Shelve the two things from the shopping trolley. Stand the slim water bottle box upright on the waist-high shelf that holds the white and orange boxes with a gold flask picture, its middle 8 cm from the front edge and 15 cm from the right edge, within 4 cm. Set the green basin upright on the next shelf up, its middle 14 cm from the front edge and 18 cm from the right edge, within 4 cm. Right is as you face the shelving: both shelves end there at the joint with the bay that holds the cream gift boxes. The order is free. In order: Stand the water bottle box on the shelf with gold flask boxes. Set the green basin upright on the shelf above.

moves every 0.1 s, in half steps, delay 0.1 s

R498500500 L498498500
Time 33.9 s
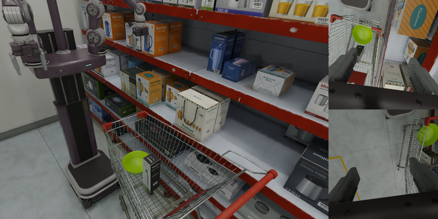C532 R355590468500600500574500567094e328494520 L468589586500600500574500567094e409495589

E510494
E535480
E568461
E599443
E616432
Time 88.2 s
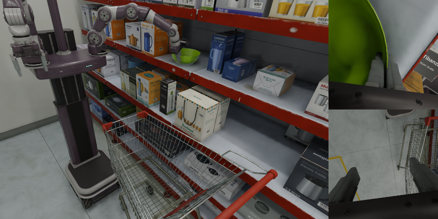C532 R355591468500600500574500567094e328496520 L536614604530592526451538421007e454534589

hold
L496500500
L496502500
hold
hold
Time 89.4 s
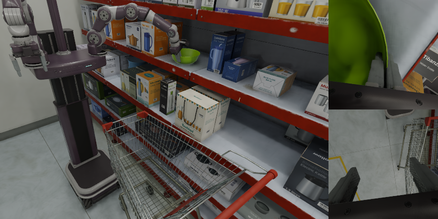C532 R355591468500600500574500567094e328496520 L536614604530592526451539422007e455535589

L498504502498502500516
hold
hold
hold
L496498500500500500528
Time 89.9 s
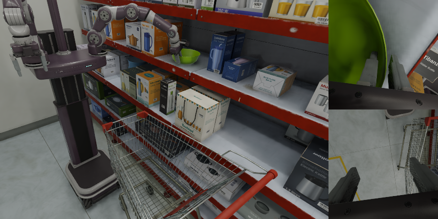C532 R355591469500600500574500567094e328496520 L536615604531592525451538422023e455535589

hold
hold
hold
L496494500
L492486497502500498500
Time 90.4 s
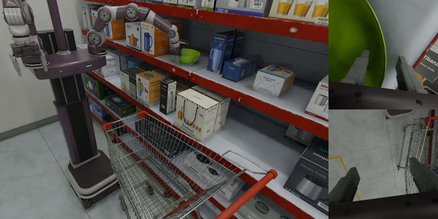C532 R355591468500600500574500567094e328496520 L536615604530592525451538422051e455535589

L491478493504500498500
L487472488504500496500
L484466484506498497500
L484456480509500495500
L479454473509500495500
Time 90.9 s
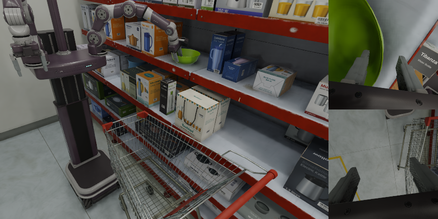C532 R355591468500600500574500567094e328496520 L533607600534589531452544424051e450530586

L468458464509500495500
L456466459509500495500
L449474456509500495500
L447482456506500497500
L447486456506500497500
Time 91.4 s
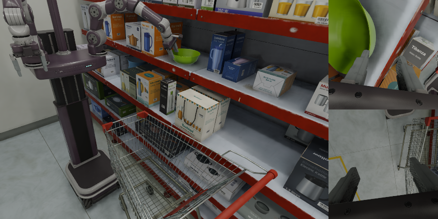C532 R355591468500600500574500567094e328496520 L522599589538584537455552428051e438522580

L447488454504500498509
Re500498500 L449492452e466494484
L450496448500498502513
L450498446498498502500
L450500446498500502509
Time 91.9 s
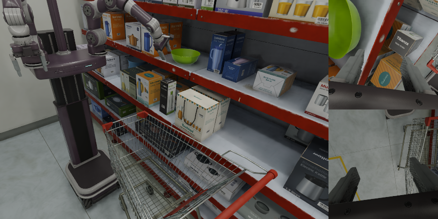C532 R355591468500600500574500567094e328495519 L509597575539583539456554429069e428519576

L452500446498500504500
L452498446498500504508
L454498446
L452498448498500502508
L452500448
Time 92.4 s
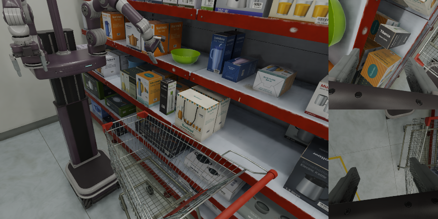C532 R355591468500600500574500567094e328495519 L496597560539584538455553428094e422517571

L452498446496498504500
L452498448
L453498450
L459498455
L466498462498500502500
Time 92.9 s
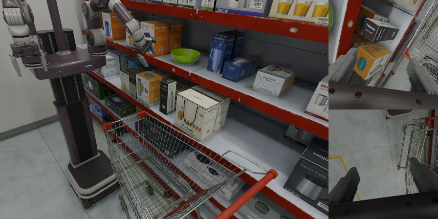C532 R355591468500600500574500567094e328495519 L484596545538585537455552427094e418517567

L471500469
L476500477
L484500484
L489500491
hold
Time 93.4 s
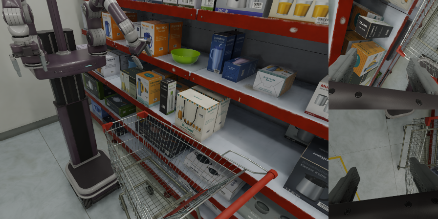C532 R355591468500600500574500567094e328495519 L479596539537585536455551427094e416517564

hold
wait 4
L500500502
hold
hold
hold
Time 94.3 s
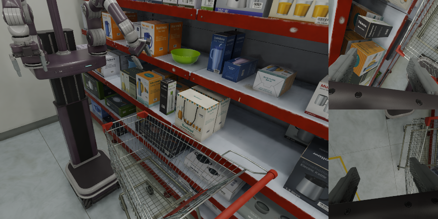C532 R355591468500600500574500567094e328495519 L479597539537586536454551427094e417517564

hold
hold
hold
hold
hold
